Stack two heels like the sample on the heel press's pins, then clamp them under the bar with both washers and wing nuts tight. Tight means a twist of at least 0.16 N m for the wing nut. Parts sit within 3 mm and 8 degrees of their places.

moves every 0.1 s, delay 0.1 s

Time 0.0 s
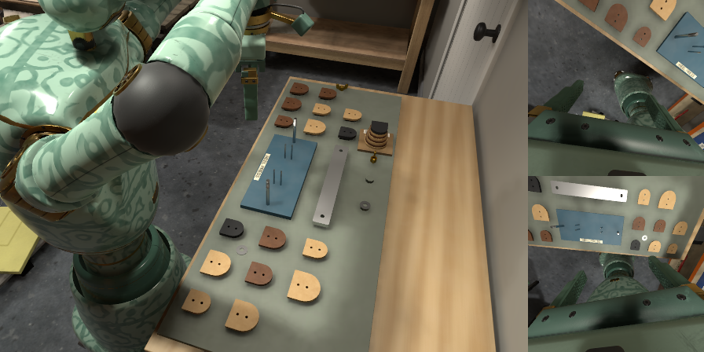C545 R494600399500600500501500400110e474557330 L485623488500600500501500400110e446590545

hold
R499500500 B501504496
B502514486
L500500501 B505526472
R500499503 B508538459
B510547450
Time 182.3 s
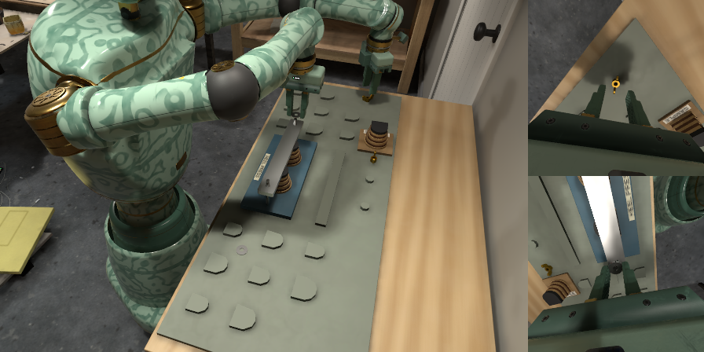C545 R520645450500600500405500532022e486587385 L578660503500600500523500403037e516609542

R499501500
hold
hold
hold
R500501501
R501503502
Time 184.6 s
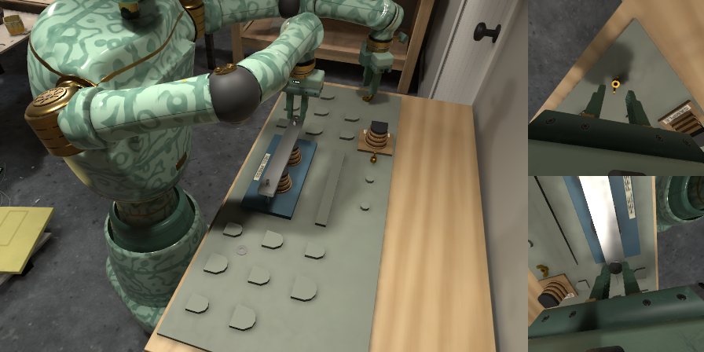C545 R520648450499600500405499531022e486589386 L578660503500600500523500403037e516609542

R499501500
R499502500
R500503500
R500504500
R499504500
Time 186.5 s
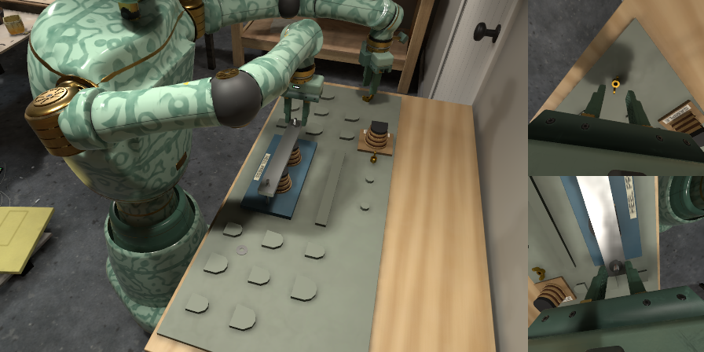C545 R520652450499600500405499531032e487591386 L578660503500600500523500403037e516609542

R494482488
R490483477
R486488465
R483496457
R482500453
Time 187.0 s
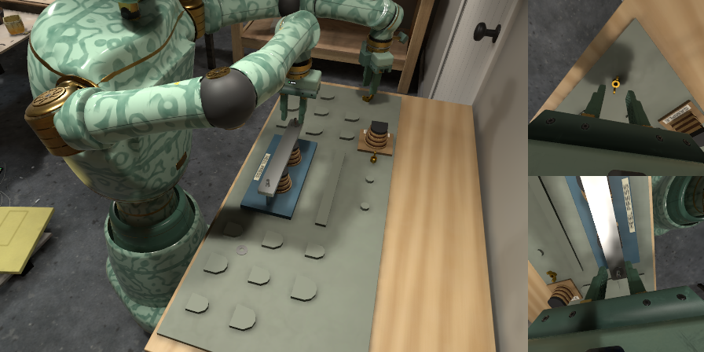C545 R516644441500600500405500531032e484585376 L578660503500600500523500403037e516609542

R482501452500500500504
R481500451
R481498451
R481498451499500501500
R481500451
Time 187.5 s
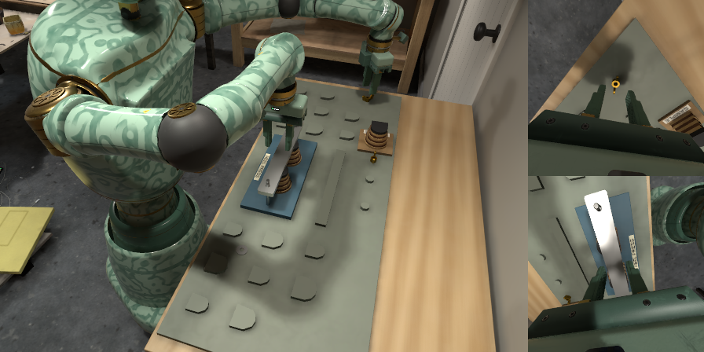C545 R507644416501600501405500532036e474585350 L578660503500600500523500403037e516609542

R480501452
R479501452
R478503452
R479506452
R481513454
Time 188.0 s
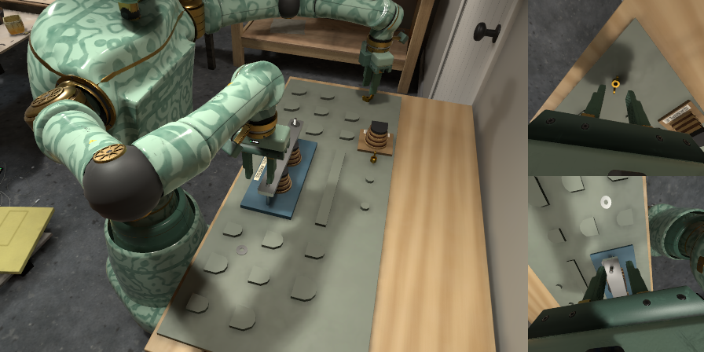C545 R496645390500600501405500531036e455586330 L578660503500600500523500403037e516609542

R483521457
R486527463
R489529471
R493527482
R496522491
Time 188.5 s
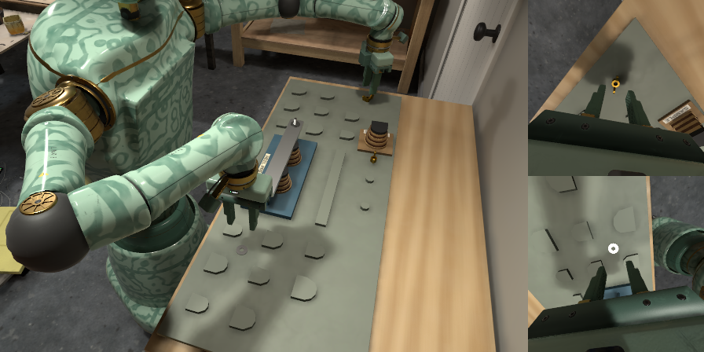C545 R489656369500600501405500532036e437593318 L578660503500600500523500403037e516609542

R498516496
R499510499
R499505500
hold
R500500500
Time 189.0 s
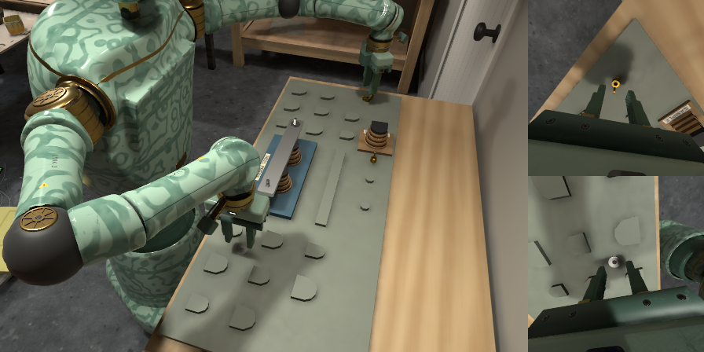C545 R488664367500600500405500531036e435597317 L578660503500600500523500403037e516609542

hold
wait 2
R500501500500500500503
R501503500
R501505500500500500495
R501505500500500500494
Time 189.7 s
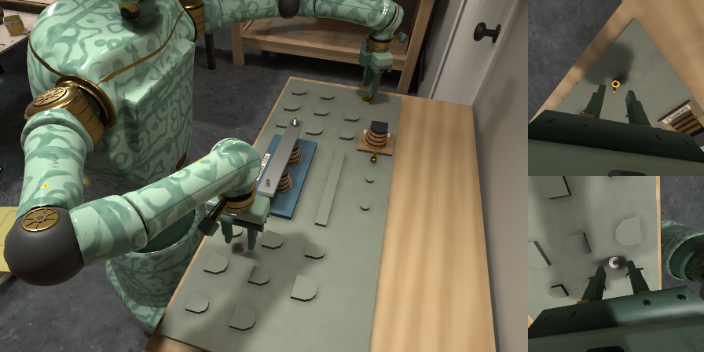C545 R488665366500600500405500532039e436597317 L578660503500600500523500403037e516609542

R500505500
R500505500
R500505500
R500505500
R500505501
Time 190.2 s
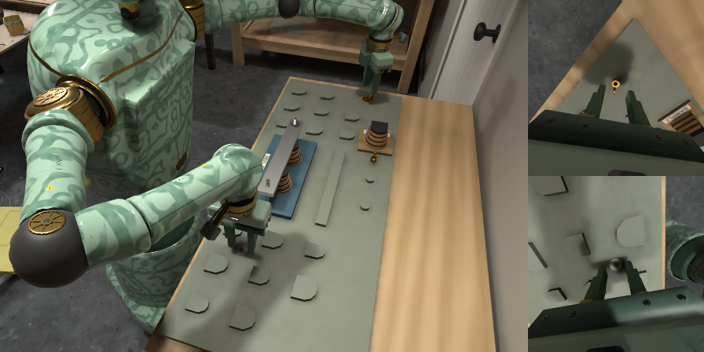C545 R488668366499600500405500531033e436599317 L578660503500600500523500403037e516609542

R500504501
R500502500
R499501500
R499501500
R499501500
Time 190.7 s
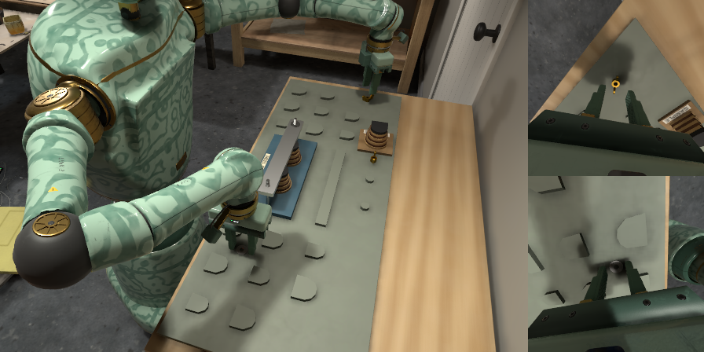C545 R488670367499600500405499532033e437600318 L578660503500600500523500403037e516609542

R500501499
R500501499
R500501500
hold
hold
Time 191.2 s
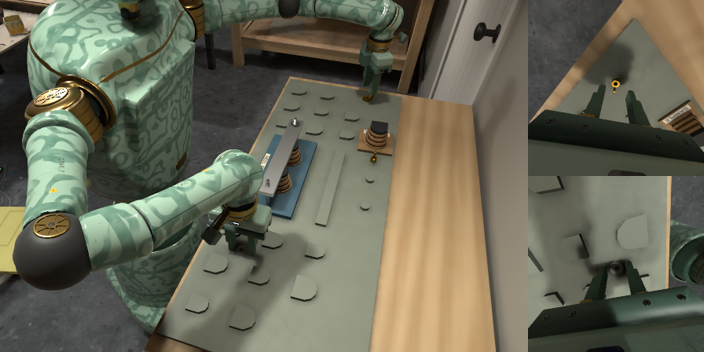C545 R489671366500600500405500532033e437600318 L578660503500600500523500403037e516609542

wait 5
R499499500500500500477
hold
hold
R500500500
hold
hold
R499499500
R499494500
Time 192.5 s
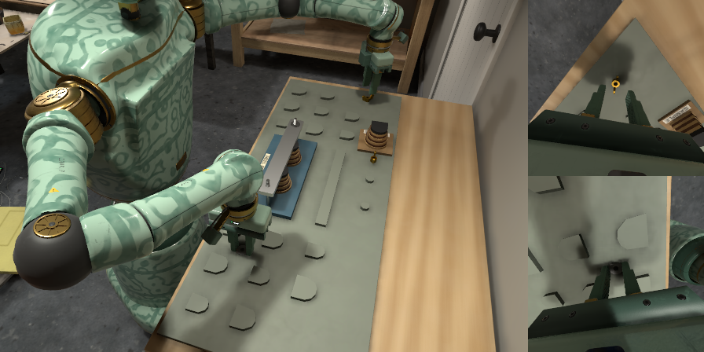C545 R489671366499600500405499532022e437600318 L578660503500600500523500403037e516609542

R499488501
R499481501
R499474501
R500467500
R501462501
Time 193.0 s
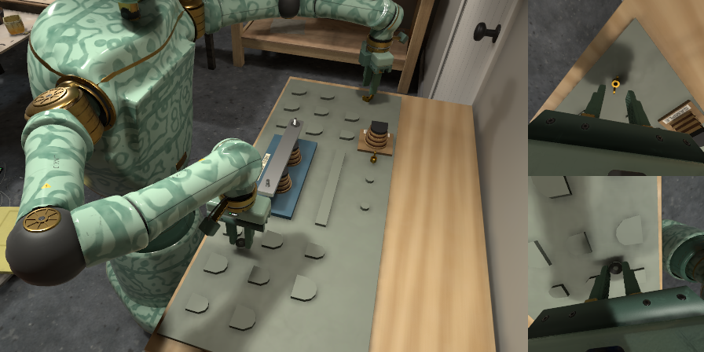C545 R488663366500600500405500532022e436597317 L578660503500600500523500403037e516609542

R503462505
R506465512
R510475523
R514486532
R517494536
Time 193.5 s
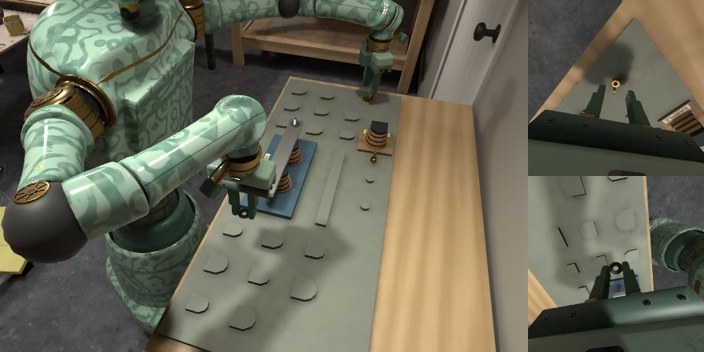C545 R491645372499600500405500532022e440588321 L578660503500600500523500403037e516609542

R517498536
R515499534
R512500531
R510501525
R508502518
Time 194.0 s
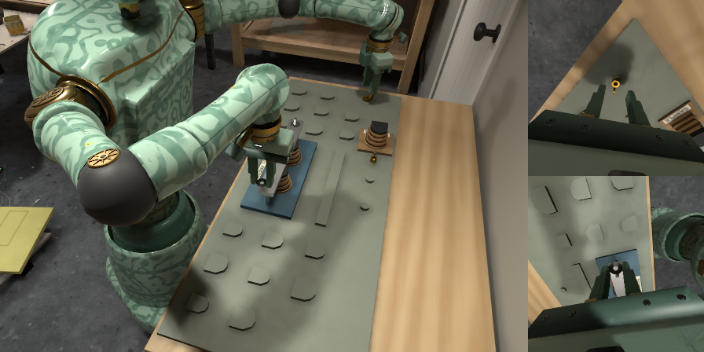C545 R499644390499600500405499532022e457586331 L578660503500600500523500403037e516609542

R505504511
R502504505
R500503502
R499502500
hold
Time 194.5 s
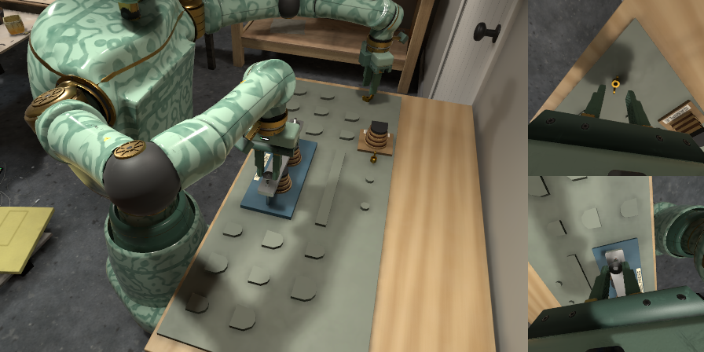C545 R502645396499600500405499532022e462587335 L578660503500600500523500403037e516609542

hold
hold
R499502500
R499504499
hold
R499501499
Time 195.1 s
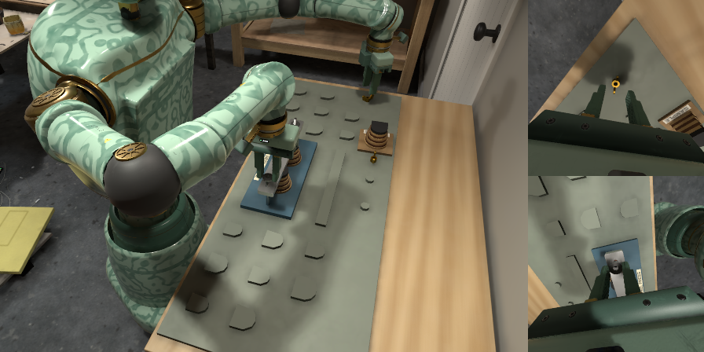C545 R502647395499600500405500532022e462587335 L578660503500600500523500403037e516609542

hold
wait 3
R500500501
hold
R500501500
R500502500
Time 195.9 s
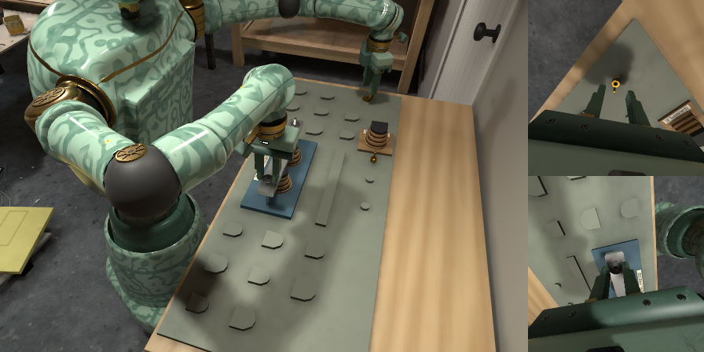C545 R502647395499600500405499532022e462588335 L578660503500600500523500403037e516609542

hold
R499501500
R499501500
R499503500
R500504500
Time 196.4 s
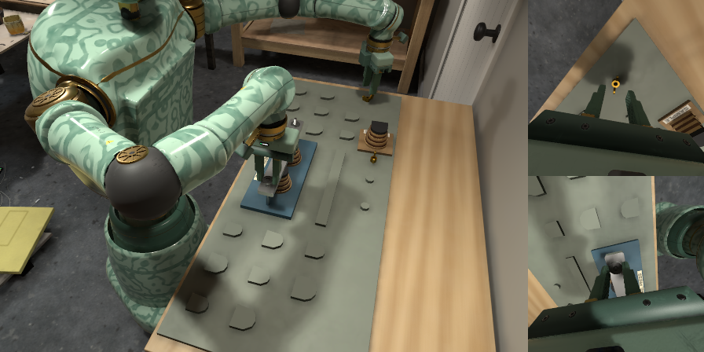C545 R502648395499600500405499532022e462588335 L578660503500600500523500403037e516609542

R500504500
R500504500
R499505500
R499505500
R499503500
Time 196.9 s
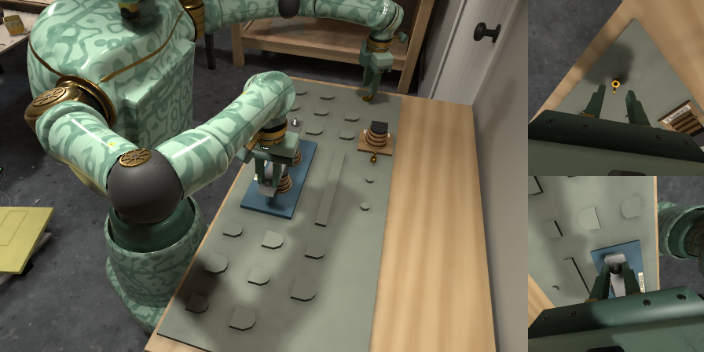C545 R502651395499600500405499532022e462590335 L578660503500600500523500403037e516609542

hold
hold
R500500500500500500514
R500500500500500500511
hold
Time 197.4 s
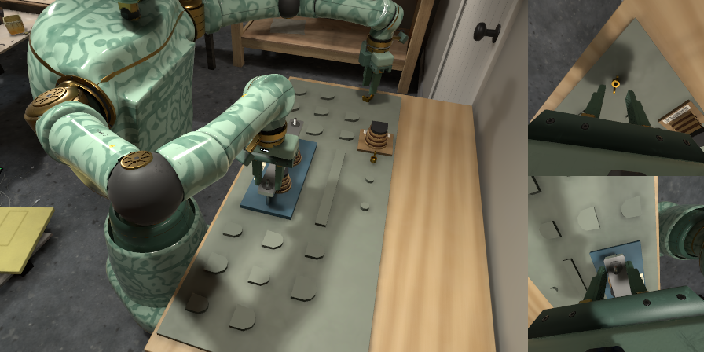C545 R502652395499600500405499532034e462590335 L578660503500600500523500403037e516609542

hold
R499498501
R499493501
R499487499
R497479495
R493474488
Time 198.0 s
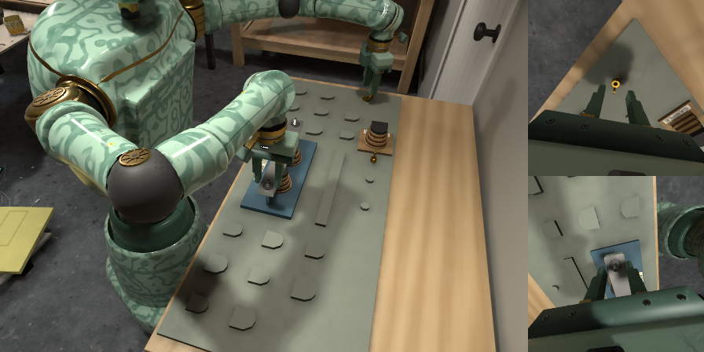C545 R502649395499600500405500532033e462589335 L578660503500600500523500403037e516609542

R485479475500497500500
R480487463500494500504
R477493458500492500500
R477496457500490501505
R478496457500488501500
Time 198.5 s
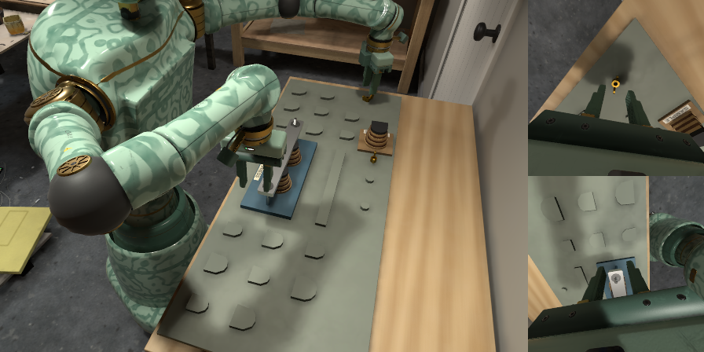C545 R494640381500600500403500524037e447585325 L578660503500600500523500403037e516609542

R479496456499488500505
R479496456499488500500
R478496457499488501505
R478496457499488501500
R478496456499488501504
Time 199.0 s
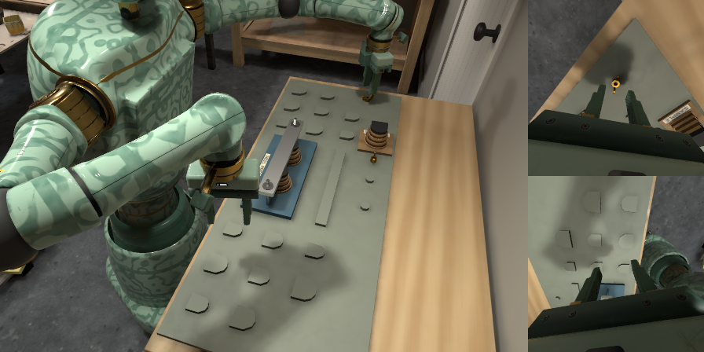C545 R483638358500600501400500503052e423588316 L578660503500600500523500403037e516609542

R480496459500489501500
R482496464500491500500
R486496471499493500500
R489497477498494501503
R493498485499496501500
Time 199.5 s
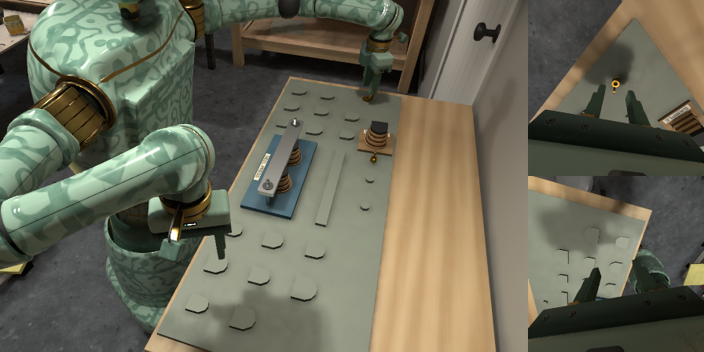C545 R474636338500600501401500484056e406595314 L578660503500600500523500403037e516609542

R495499491499497500500
R497499495
R498499497
hold
hold
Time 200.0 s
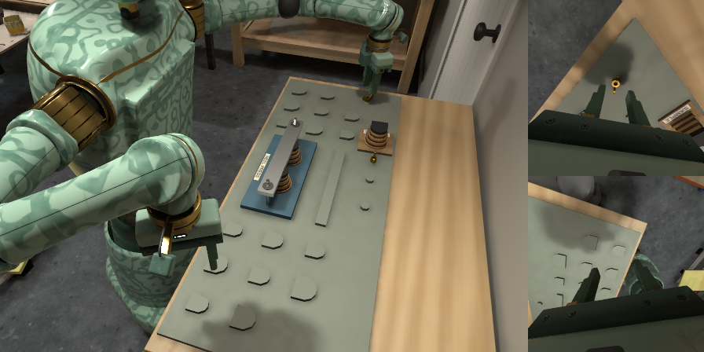C545 R471636333500600500402500480059e403596314 L578660503500600500523500403037e516609542

hold
L500505501500499500493
L501511501500498500490
L501515501
L500515500500499499500
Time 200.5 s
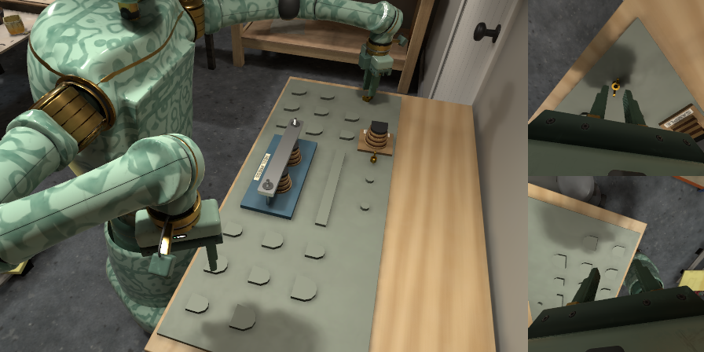C545 R471636333500600500402500480059e403596314 L579663504500600500525500403027e516610542

L500513500
L500510500
L499507500
L499504500
L499501501
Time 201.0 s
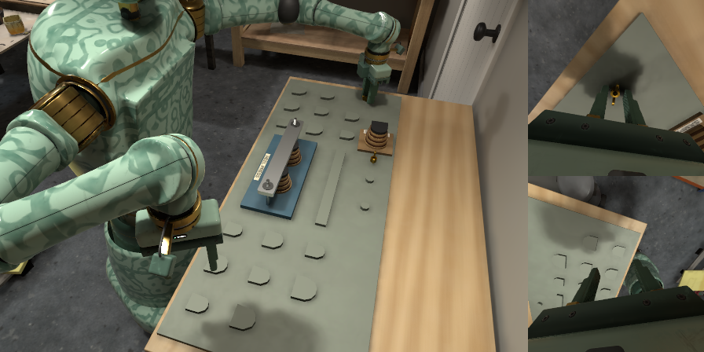C545 R471636333500600500402500480059e403596314 L579669503500600500525500403027e516613542

hold
L500500500500500500480
L500500500
hold
hold
hold
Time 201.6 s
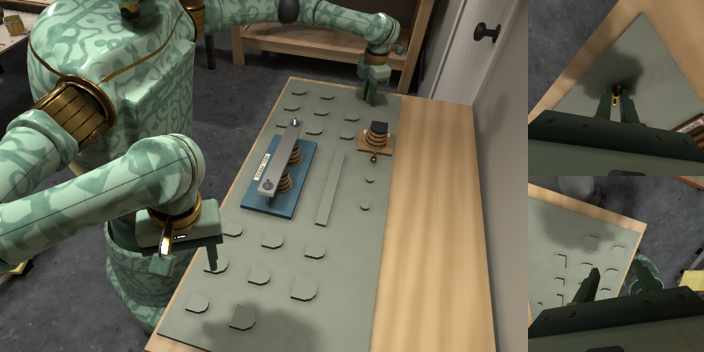C545 R471636333500600500402500480059e403596314 L579670504500600500525500403015e516614542

hold
L499493500
L499485500
L495477496500499500500
L489472491500498500500
L479474481500496500500
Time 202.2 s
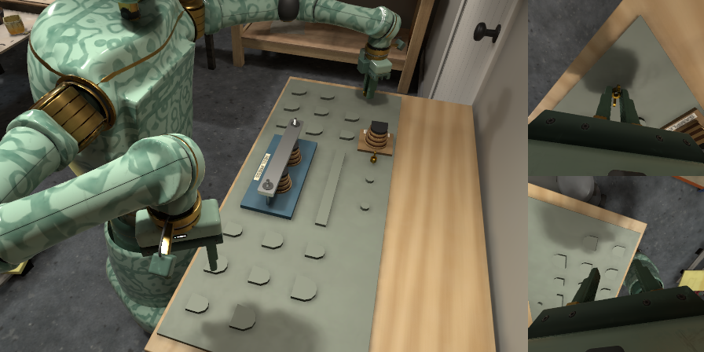C545 R471636333500600500402500480059e403596314 L578664503501600500526500403015e516611542

L470478473500494501500
L465481469500493501500
L463481469500493501500
L462481469499492501500
L462481468499492501500
